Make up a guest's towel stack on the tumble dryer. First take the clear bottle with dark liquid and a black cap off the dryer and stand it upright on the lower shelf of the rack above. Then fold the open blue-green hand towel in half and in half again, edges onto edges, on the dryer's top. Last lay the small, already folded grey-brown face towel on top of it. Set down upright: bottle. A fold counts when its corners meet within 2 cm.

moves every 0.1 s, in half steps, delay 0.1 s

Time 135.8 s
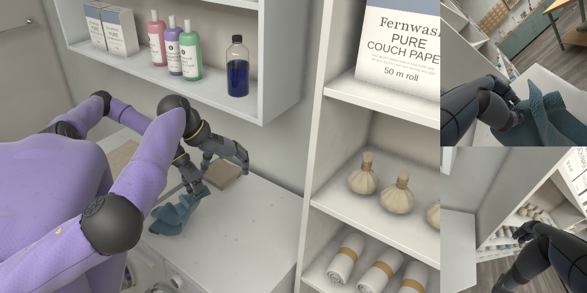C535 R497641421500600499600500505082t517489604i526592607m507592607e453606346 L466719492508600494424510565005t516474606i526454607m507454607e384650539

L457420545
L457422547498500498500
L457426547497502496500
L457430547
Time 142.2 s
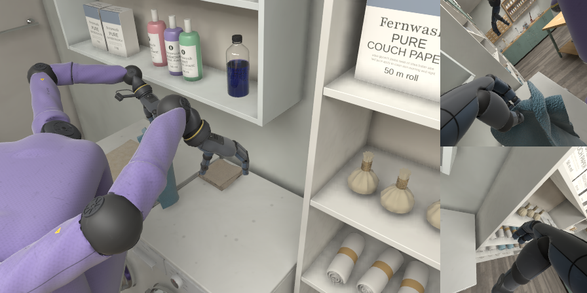C535 R497641421500600499600500505082t517489604i526592607m507592607e454606346 L436673528511599490427514566005t516474606i526453608m507453608e347622530

Le501516504
Le499526506
Le499526506
L499502494500492500500
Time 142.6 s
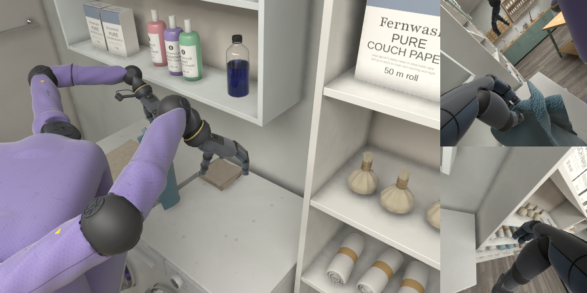C535 R497641421500600499600500505082t517489604i526592607m507592607e453606346 L436673528511599490427514566005t516474606i526453608m507453608e346624530

L508510487500478500500
L511516482500468502500
L513518482500464500500
L517520479500466500500
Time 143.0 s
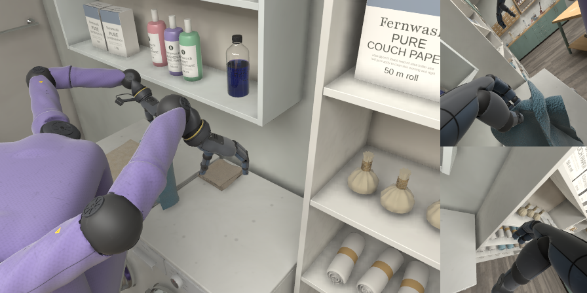C535 R497641421500600499600500505082t517489604i526592607m507592607e453606346 L438675526511599492418514555005t515474606i526453608m507453608e345624529

L523522476500474500500
L528522471500484500500
L529524467
L529524467
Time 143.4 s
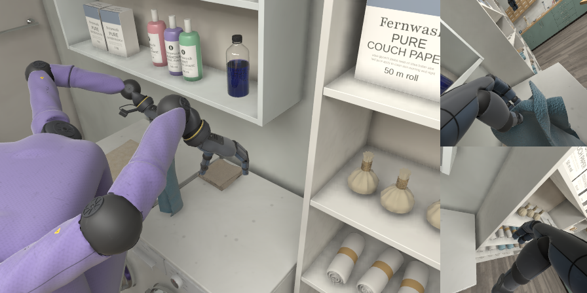C535 R497641421500600499600500505082t517489604i526592607m507592607e453606346 L443681521513599494408514538005t514474606i526453608m507453608e347619529

L531526467
L533528464500502500500
L534530462500504500500
L536534462502504500500
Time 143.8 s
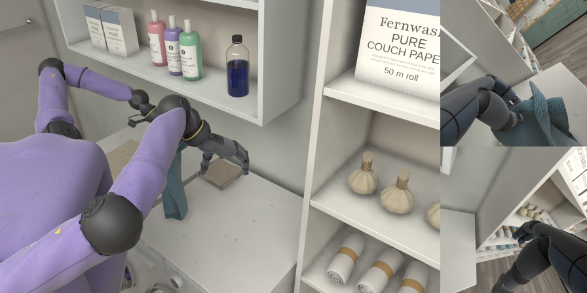C535 R497641421500600499600500505082t517489604i526592607m507592607e453606346 L451687514512599494408514538005t514474606i526453608m507453608e357619533

L536536462502504502500
L536536462500506502500
L538538461500506502500
L538538461503506504500
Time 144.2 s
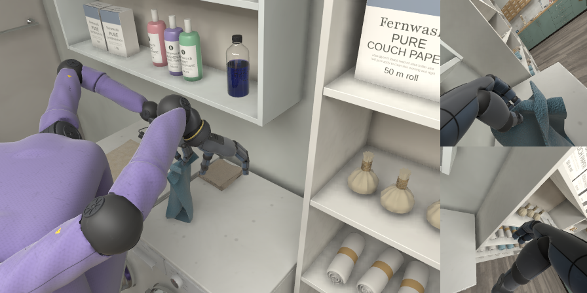C535 R497641421500600499600500505082t517489604i526592607m507592607e453606346 L459696506511599494410512542005t514474606i526454608m507453608e370623537

L538538460503506504500
L538540460502506502500
L538544460502508502500
L540546461502508502500
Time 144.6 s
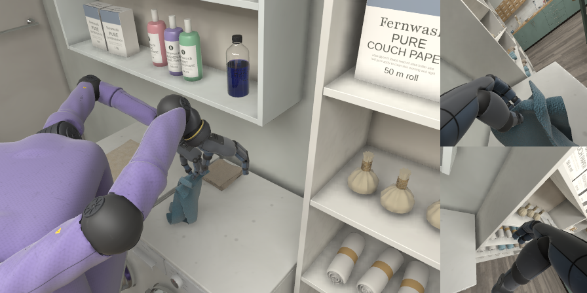C535 R497641421500600499600500505082t517489604i526592607m507592607e453606346 L468706498508600495412509546005t515474606i526454608m507454608e381641540

L540546461502508502500
L538550460505510503500
L538550460505510503500
L538550460503510504500
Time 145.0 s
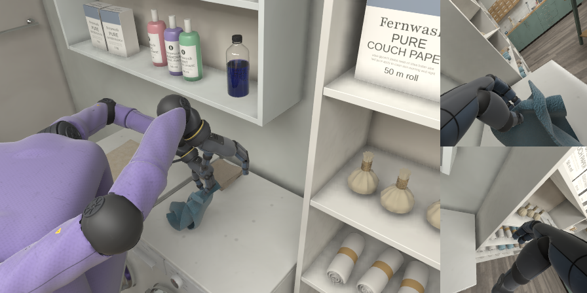C535 R497641421500600499600500505082t517489604i526592607m507592607e453606346 L478717490505600497415506552005t515474606i526454608m507454608e391663536

L540550461502510502500
L540552461502508502500
L538552460503508504500
L536548462502508502500
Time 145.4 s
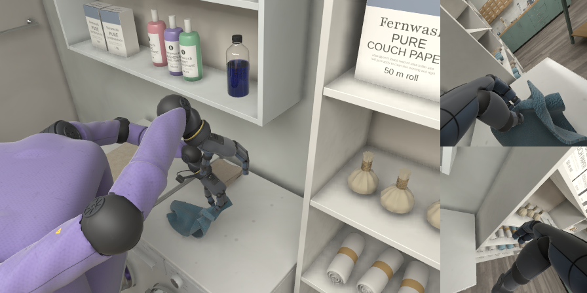C535 R497641421500600499600500505082t517489604i526592607m507592607e453606346 L487729481503600498419503558005t515474606i526454607m507454607e402677528

L537544464502508502500
L533542466502508502500
L531540467502506500500
L530534469502504500500m500515492
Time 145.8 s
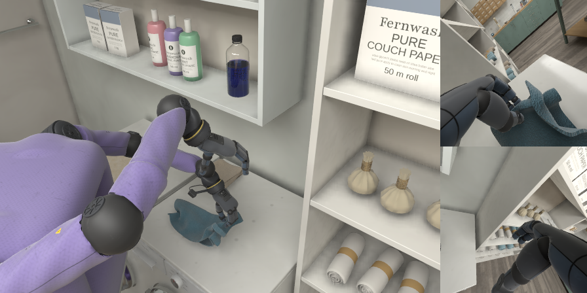C535 R497641421500600499600500505082t517489604i526592607m507592607e453606346 L495741473500600499423501563005t516475606i526454607m507454607e412686518

L528532471502504500500
L526530474500504498500
L526530472500504498500
L521524476502504500500
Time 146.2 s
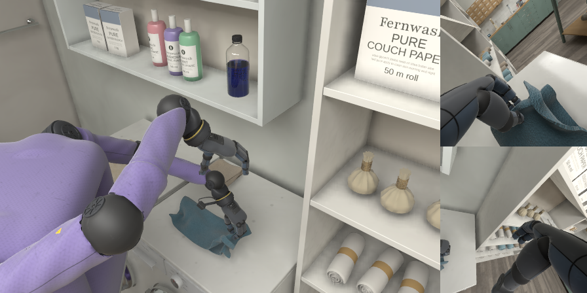C535 R497641421500600499600500505082t517489604i526592607m507592607e453606346 L502749467500600499425501566005t516475606i526454607m507454607e419690510

hold
hold
hold
hold
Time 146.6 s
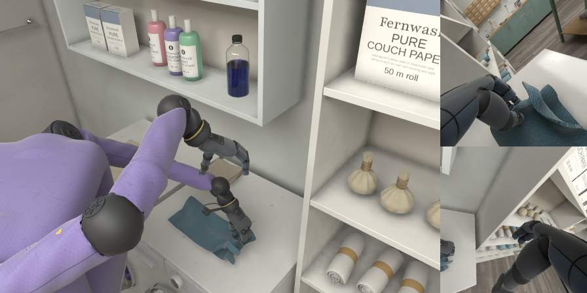C535 R497641421500600499600500505082t517489604i526592607m507592607e453606346 L505752465500600500426500567005t516475606i526454607m507454607e422692505

hold
hold
L499500496
L503508493
L508516489
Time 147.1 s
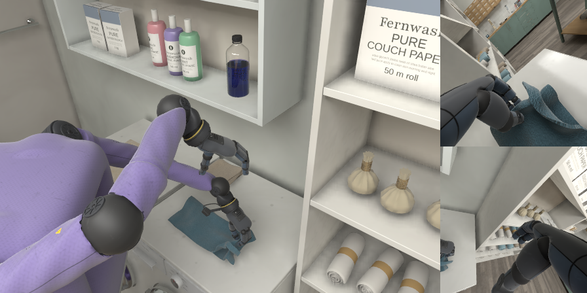C535 R497641421500600499600500505082t517489604i526592607m507592607e453606346 L505753464500600500426500567005t516475606i526454607m507454607e422692505

L512522486
L510520486
L505510491
hold
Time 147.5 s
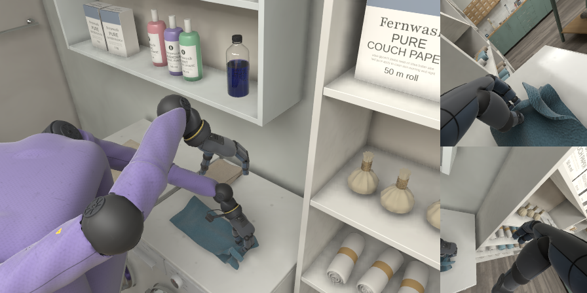C535 R497641421500600499600500505082t517489604i526592607m507592607e453606346 L508758462500600500426500567005t516475606i526454607m507454607e424693500

hold
hold
L498498498
hold
hold
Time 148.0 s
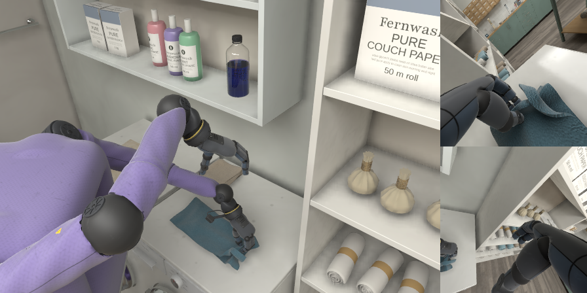C535 R497641421500600499600500505082t517489604i526592607m507592607e453606346 L508758462500600500426500567005t516475606i526454607m507454607e425693500

L498496498t504468486i500520488m500511494
Lt502489496i500500497m500494499
Lt501514500i500476500m500478500
Lt501524500i500472500m500473500
Lt501529499i500471498m500475499
Lt500518499i500483498m500483498
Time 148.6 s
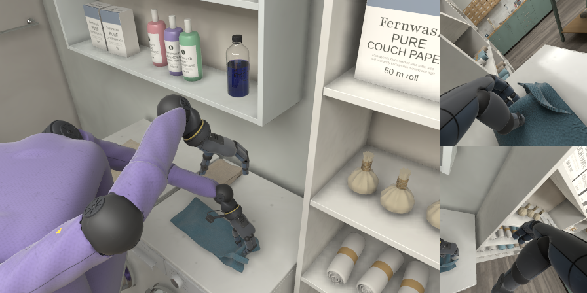C535 R497641421500600499600500505082t517489604i526592607m507592607e453606346 L508758462500600500426500567031t517483606i526436608m507436608e425694500

Lt500506499i500492499m500493499
Li500498500
hold
hold
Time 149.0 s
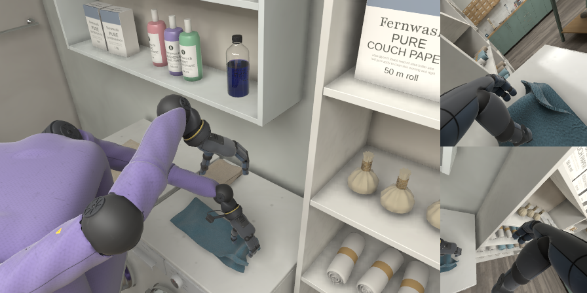C535 R497641421500600499600500505082t517489604i526592607m507592607e453606346 L508758462500600500426500567063t517499605i526421607m507421607e425693500

hold
L498470498
L496442499
L494430501
L487434508e495474533
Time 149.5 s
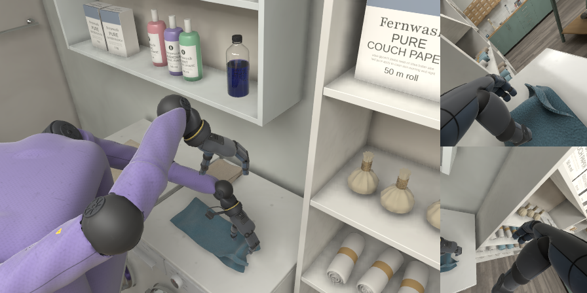C535 R497641421500600499600500505082t517489604i526592607m507592607e453606346 L508752462500600500426500567062t517499605i526421607m507421607e424692503

L471446523498500500500e479474544
L453460538498500498500
L441474548
L435484553498500498500
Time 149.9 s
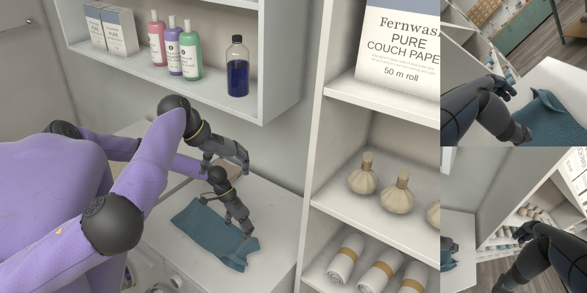C535 R497641421500600499600500505082t517489604i526592607m507592607e453606346 L502741467501600500426501567062t517499605i526421607m507421607e419687513

L435486553
L441486548
L464490528
L487496508
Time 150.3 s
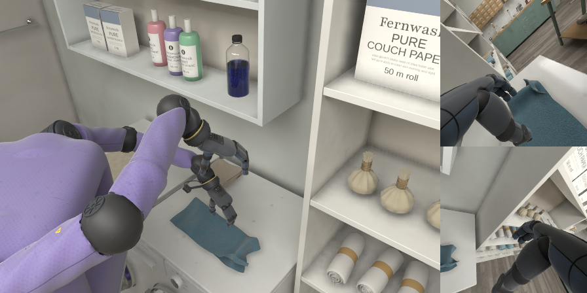C535 R497641421500600499600500505082t517489604i526592607m507592607e453606346 L489738479502600498426503567062t517499605i526421607m507421607e405681524

hold
hold
L499536496500502498500
L499572496500506498500
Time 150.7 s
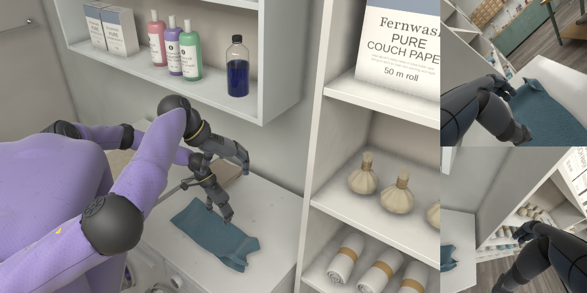C535 R497641421500600499600500505082t517489604i526592607m507592607e453606346 L487738481502600498426502567062t517499605i526421607m507421607e404680525

L499584494500506500500
L501576496500504500500
L499560496
L498542498
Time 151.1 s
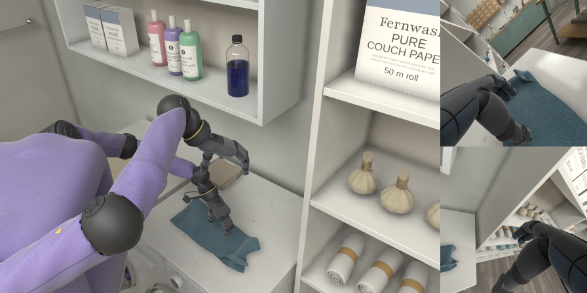C535 R497641421500600499600500505082t517489604i526592607m507592607e453606346 L488755480502600498428503570062t517499605i526421607m507421607e406688519

L500530498
L500524498
L498514498
hold
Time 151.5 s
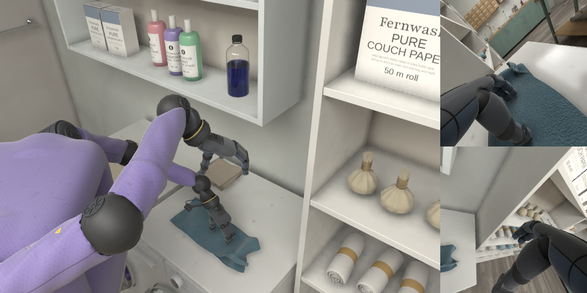C535 R497641421500600499600500505082t517489604i526592607m507592607e453606346 L488763480502600498429503570063t517499605i526421607m507421607e407692516

hold
Lt499498501
Lt499493501i500505500m500505500
hold
Lt500495500
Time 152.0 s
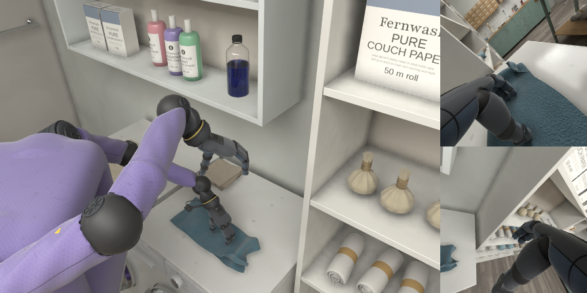C535 R497641421500600499600500505082t517489604i526592607m507592607e453606346 L488763480502600498428503570060t517499606i526423607m507423607e407692515

Li500505500m500505500
Lt500496500i500505500m500505500
Lt500495500i500505500m500505500
Lt500499500i500505500m500505500
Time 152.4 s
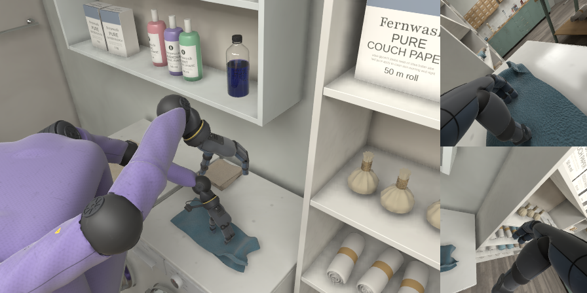C535 R497641421500600499600500505082t517489604i526592607m507592607e453606346 L488763480502600498428503570054t517498605i526428607m507428607e407692515

Li500505500m500505500
Li500505500m500505500
Li500505500m500505500
Li500505500m500505500
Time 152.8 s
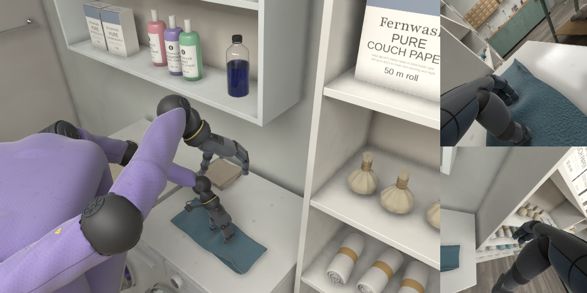C535 R497641421500600499600500505082t517489604i526592607m507592607e453606346 L488763480502600498428503570050t517498605i526433607m507433607e407692515

Li500505500m500505500
Li500505500m500505500
Li500505500m500505500
Li500505500m500505500
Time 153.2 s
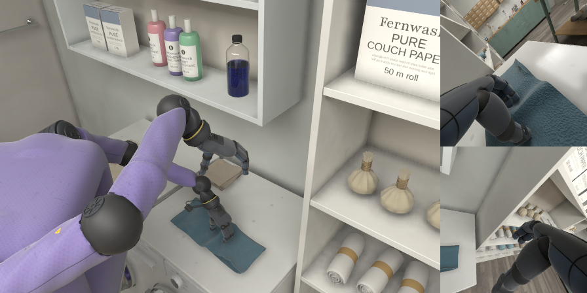C535 R497641421500600499600500505082t517489604i526592607m507592607e453606346 L488763480502600498429503570044t517498605i526438607m507438607e407692515

Li500506500m500506500
Li500506500m500506500
Li500506500m500506500
Li500506500m500506500
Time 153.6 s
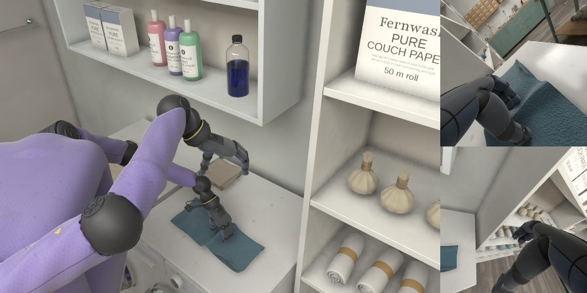C535 R497641421500600499600500505082t517489604i526592607m507592607e453606346 L488763480502600498429503570038t517498605i526444607m507444607e407692515

Li500506500m500506500
Li500506500m500506500
Li500506500m500506500
Li500506500m500506500
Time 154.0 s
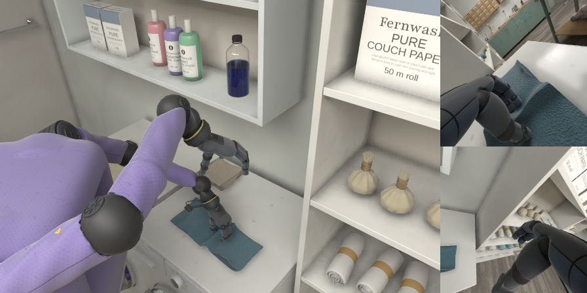C535 R497641421500600499600500505082t517489604i526592607m507592607e453606346 L488763480502600498429503570032t517498605i526451607m507451607e407692515

Li500506500m500506500
Li500506500m500506500
Lt500490500i500504498m500502499
Lt501476498i500511493m500506496
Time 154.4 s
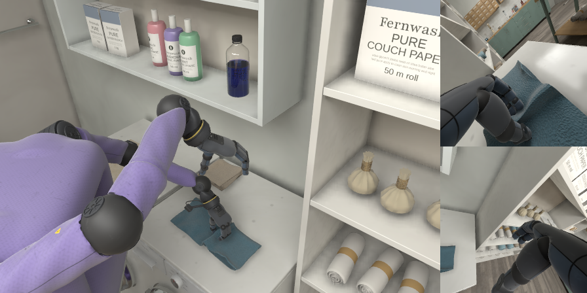C535 R497641421500600499600500505082t517489604i526592607m507592607e453606346 L488763480502600498429503570025t517498605i526458607m507458607e407692515

Lt502463494i500518488m500510494
Lt503461490i500522486m500513494
Lt503466490i500519489
Lt504466489i500517489
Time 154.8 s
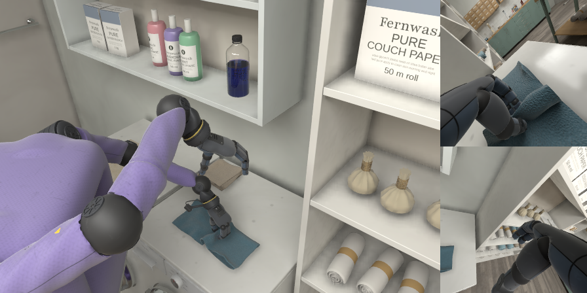C535 R496641421500600499600500505082t517489604i526592607m507592607e453606346 L488763480502600498429503570007t516486605i526463604m507463604e407692515

Lt504464488
hold
Lt504463488i500517488
hold
hold
Lt504463487
Li500517487
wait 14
L496482499
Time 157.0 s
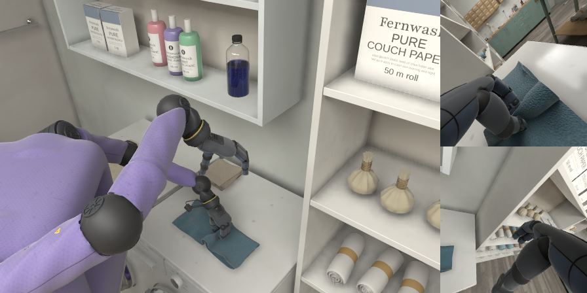C535 R496641421500600499600500505082t517489604i526592607m507592607e453606346 L488763480502600498429503570006t516485605i526463605m507463605e407692515

L496462499
L499450496
L501442494
L506434489
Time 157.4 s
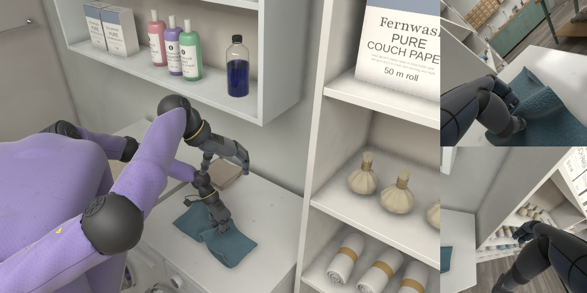C535 R497641421500600499600500505082t517489604i526592607m507592607e453606346 L488755480502600498429503570006t516484605i526463605m507463605e406689518

L514430484
L519428477502500502500
L522426474e533476501
L524426472500502502500
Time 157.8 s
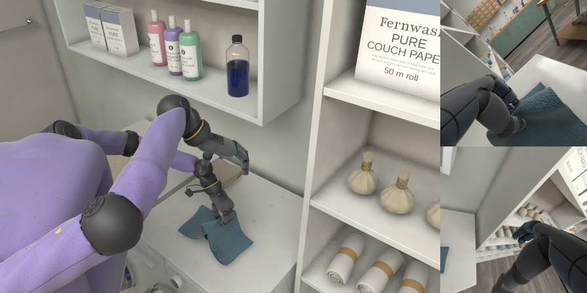C535 R497641421500600499600500505082t517489604i526592607m507592607e453606346 L492741476502600499428502570006t516484605i526463605m507463605e408685521

L526426470500502502500
L527428467502500502500
L529430467
L533434462
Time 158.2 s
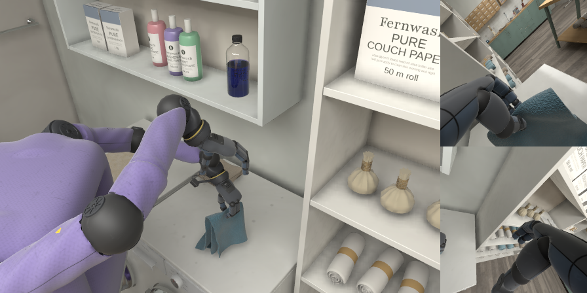C535 R497641421500600499600500505082t517489604i526592607m507592607e453606346 L498725470501600500429501570006t516484605i526463605m507463605e416680520

L534436460
L536438460
L536438460
L536440460
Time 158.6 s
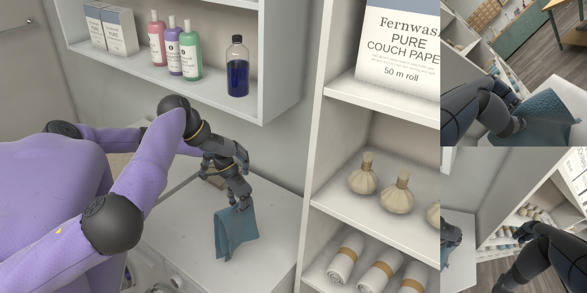C535 R497641421500600499600500505082t517489604i526592607m507592607e453606346 L507711462500600500428501570006t516484605i526463605m507463605e425677514

L534444462
L520464475
hold
hold
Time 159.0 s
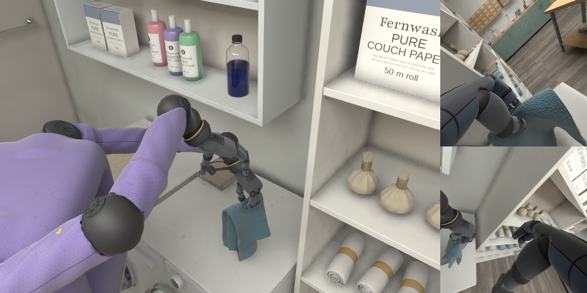C535 R497641421500600499600500505082t517489604i526592607m507592607e453606346 L513703455500600500428500570006t516484605i526463605m507463605e434674508

hold
hold
hold
hold
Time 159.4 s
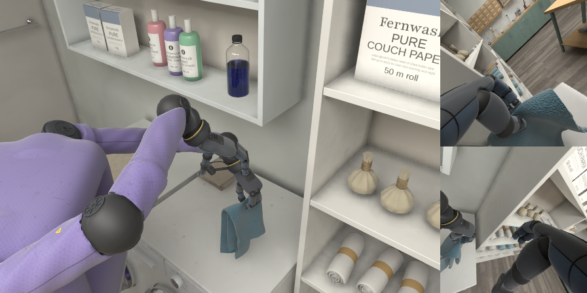C535 R497641421500600499600500505082t517489604i526592607m507592607e453606346 L513703455501600500428501570006t516484605i526463605m507463605e434674508

hold
hold
hold
hold
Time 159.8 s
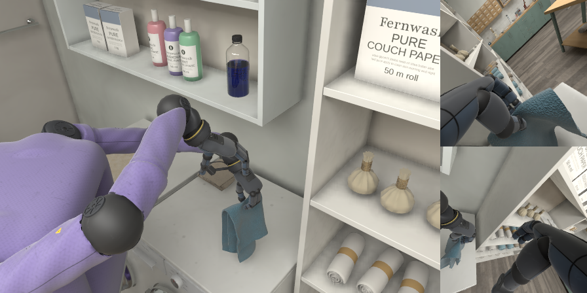C535 R497641421500600499600500505082t517489604i526592607m507592607e453606346 L513703455501600500428501570006t516484605i526463605m507463605e434674508

hold
hold
hold
hold
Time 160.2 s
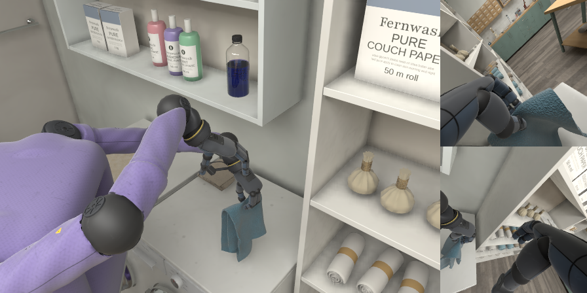C535 R497641421500600499600500505082t517489604i526592607m507592607e453606346 L513703455501600500428501570006t516484605i526463605m507463605e434674508

hold
hold
hold
hold
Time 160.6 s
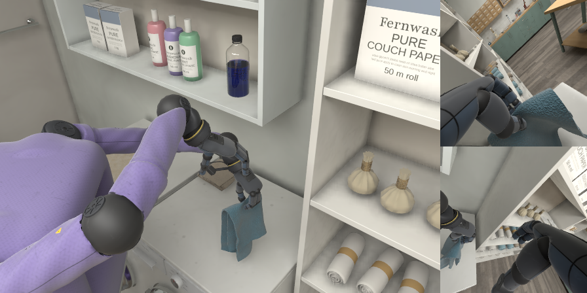C535 R497641421500600499600500505082t517489604i526592607m507592607e453606346 L513703455501600500428501570006t516484605i526463605m507463605e434674508

hold
hold
hold
hold
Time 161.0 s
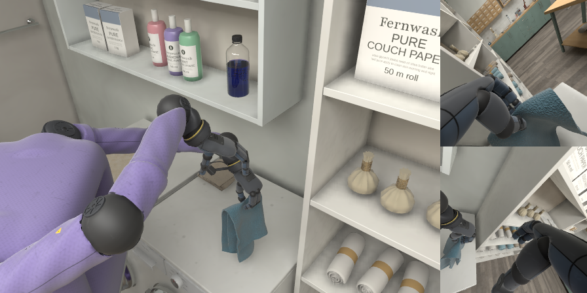C535 R497641421500600499600500505082t517489604i526592607m507592607e453606346 L513703455501600500428501570006t516484605i526463605m507463605e434674508

hold
hold
hold
hold
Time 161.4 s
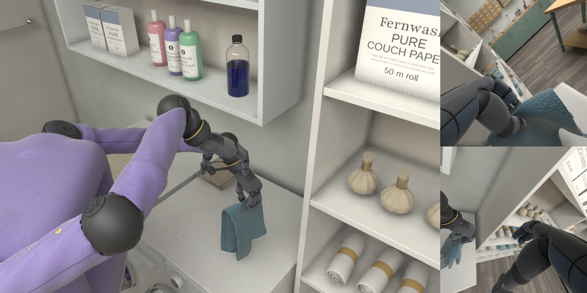C535 R497641421500600499600500505082t517489604i526592607m507592607e453606346 L513703455501600500428501570006t516484605i526463605m507463605e434674508

hold
hold
hold
hold
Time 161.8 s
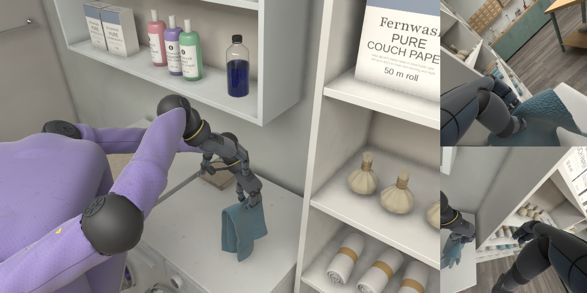C535 R497641421500600499600500505082t517489604i526592607m507592607e453606346 L513703455501600500428501570006t516484605i526463605m507463605e434674508

hold
hold
hold
hold
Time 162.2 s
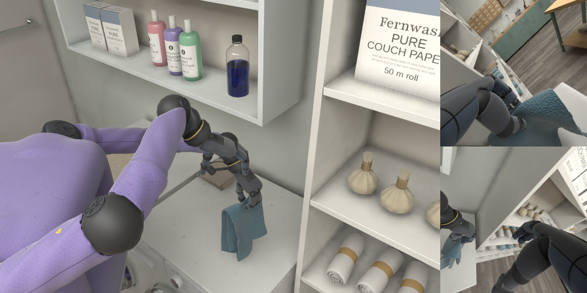C535 R497641421500600499600500505082t517489604i526592607m507592607e453606346 L513703455501600500428501570006t516484605i526463605m507463605e434674508

hold
hold
hold
hold
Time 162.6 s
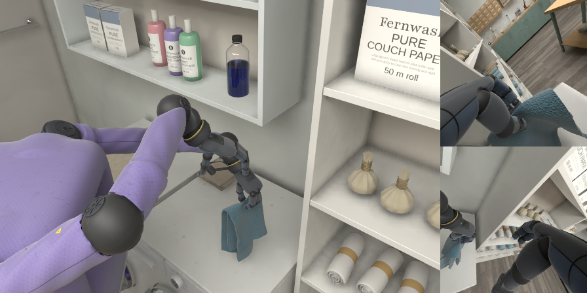C535 R497641421500600499600500505082t517489604i526592607m507592607e453606346 L513703455501600500428501570006t516484605i526463605m507463605e434674508

hold
hold
hold
hold
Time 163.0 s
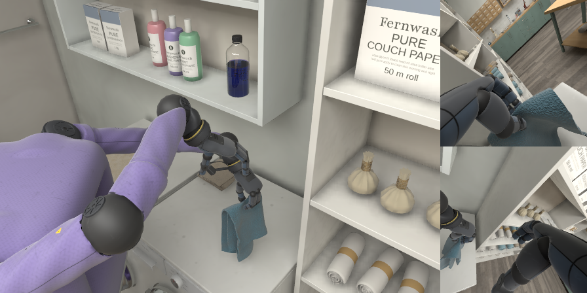C535 R497641421500600499600500505082t517489604i526592607m507592607e453606346 L513703455501600500428501570006t516484605i526463605m507463605e434674508

hold
hold
hold
hold
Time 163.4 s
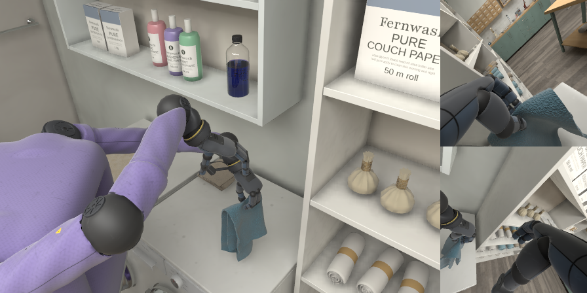C535 R497641421500600499600500505082t517489604i526592607m507592607e453606346 L513703455501600500428501570006t516484605i526463605m507463605e434674508

hold
hold
hold
hold
